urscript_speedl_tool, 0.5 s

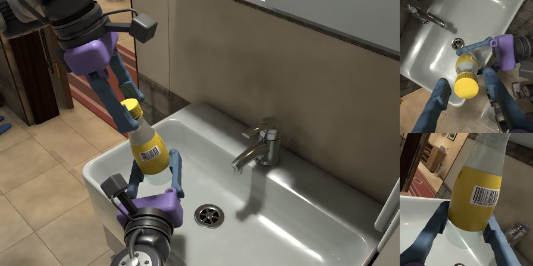R -57 444 450, 0 0 100, 95 -30 0, 46. L -93 326 445, 36 93 0, 0 0 -100, 52. Camera 1401, 2 64 77, 100 -3 0

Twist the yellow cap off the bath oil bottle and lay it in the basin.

speedl(in_tool([-0.003, 0.002, 0.000, -0.01, 0.00, -0.08]), a=5) # right
rq_move(164) # right
speedl(in_tool([-0.007, -0.001, -0.009, 0.01, -0.02, 0.00]), a=5) # left
rq_move(122) # left
